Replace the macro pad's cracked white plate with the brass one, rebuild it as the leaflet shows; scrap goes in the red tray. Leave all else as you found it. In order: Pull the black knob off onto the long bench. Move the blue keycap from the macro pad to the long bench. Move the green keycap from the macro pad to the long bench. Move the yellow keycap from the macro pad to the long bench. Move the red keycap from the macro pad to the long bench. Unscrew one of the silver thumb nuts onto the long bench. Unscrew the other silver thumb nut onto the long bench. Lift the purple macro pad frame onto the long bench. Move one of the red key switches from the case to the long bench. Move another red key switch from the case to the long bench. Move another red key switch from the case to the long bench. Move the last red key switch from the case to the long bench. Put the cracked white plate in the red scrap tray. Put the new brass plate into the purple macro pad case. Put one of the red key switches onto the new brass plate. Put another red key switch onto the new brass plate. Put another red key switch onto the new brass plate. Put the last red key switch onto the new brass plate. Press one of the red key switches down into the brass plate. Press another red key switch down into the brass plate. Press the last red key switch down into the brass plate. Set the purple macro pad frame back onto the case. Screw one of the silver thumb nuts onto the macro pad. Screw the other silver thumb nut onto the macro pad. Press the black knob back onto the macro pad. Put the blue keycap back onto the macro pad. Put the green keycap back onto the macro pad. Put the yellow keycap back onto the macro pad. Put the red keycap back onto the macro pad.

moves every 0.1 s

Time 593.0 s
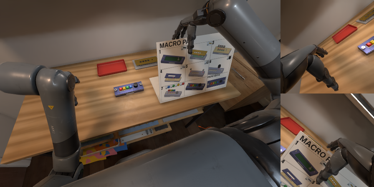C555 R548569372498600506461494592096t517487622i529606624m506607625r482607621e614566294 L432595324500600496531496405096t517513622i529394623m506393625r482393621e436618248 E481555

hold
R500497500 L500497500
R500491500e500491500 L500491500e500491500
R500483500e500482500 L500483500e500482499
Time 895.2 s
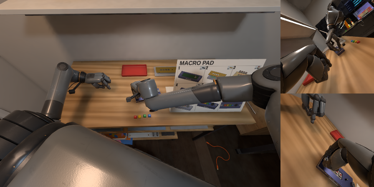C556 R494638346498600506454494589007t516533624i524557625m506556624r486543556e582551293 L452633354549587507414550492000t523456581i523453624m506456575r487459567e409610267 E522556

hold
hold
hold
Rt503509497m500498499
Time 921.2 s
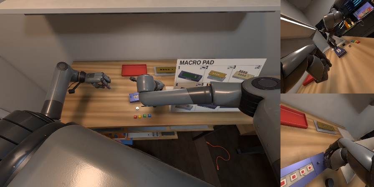C556 R523639350505600505564493577004t517537623i525562625m506553624r486543556e580561293 L452632354549587507414550492000t523456581i523453624m506456575r487459567e409610267 E522556

R500500499499487501500t502508498i499491497
R500500499499483501500
R500500499500482500500
R500500499500482500500t501506498i499492498m500499500e512490496
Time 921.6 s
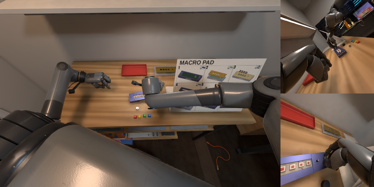C556 R523639351504600505544493590004t518537623i525562625m506552624r486543556e585558291 L452632354549587507414550492000t523456581i523453624m506456575r487459567e409610267 E522556

R500500499500481500500t501507497i499491497m500498499
R500500499500481500500t501506498m500499500
R500501499500482500500t500504499i499491498
R500501499500482501500t500505499i499492498
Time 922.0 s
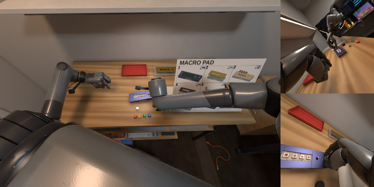C556 R523639351503600506518493598004t518536623i525562625m506552624r486543556e591555289 L452632354549587507414550492000t523456581i523453624m506456575r487459567e409610267 E522556

R500500499500482501500t501506498i499491497m500499499e511491494
R500500499500482500500t501508498i499490497
R500501499500481500500
R501500499500482500500t501506498i499492497
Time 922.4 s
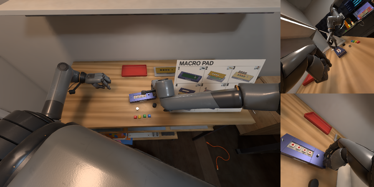C556 R523640351501600507494493600004t517537623i525562625m506552624r486543556e595552286 L452633354549587507414550492000t523456581i523453624m506456575r487459567e409610267 E522556

R500500499499486500500t501507498i499491497
R500500499499490501500
R500500499500494501500
hold
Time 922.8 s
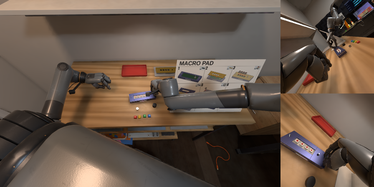C556 R522640351499600506478494597004t517537623i525562625m506552624r486543556e597551285 L452633354549587507414550492000t523456581i523453624m506456575r487459567e409610267 E522556

hold
R500500500
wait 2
Rt500504499i500495499
Rt500501500i500499500m500500501
Rt500499500i500501500m500501500
Rt500498500i500502500m500502500
Rt500498500i500502500m500503500
Rt500497500i500503500m500504500
Rt500498500m500504500
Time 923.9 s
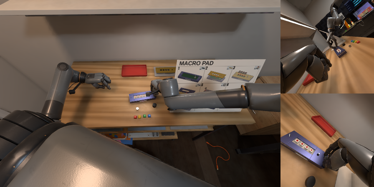C556 R523640351499600506478494597009t517534623i525565625m506554624r486543556e597551285 L452633354549587507414550492000t523456581i523453624m506456575r487459567e409610267 E522556

Rm500504500
hold
hold
R500500500500503500500
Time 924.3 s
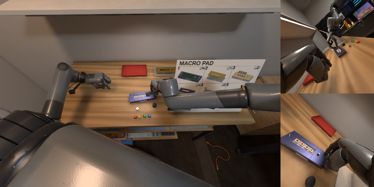C556 R523640351499600506478493597013t517533623i525567625m506558624r486543556e598551285 L452633354549587507414550492000t523456581i523453624m506456575r487459567e409610267 E522556

R500500500500508500500
R499500500500514500500i500498500e493503505
R499500500500519500500m500499500
R499500499500523499500i500498500
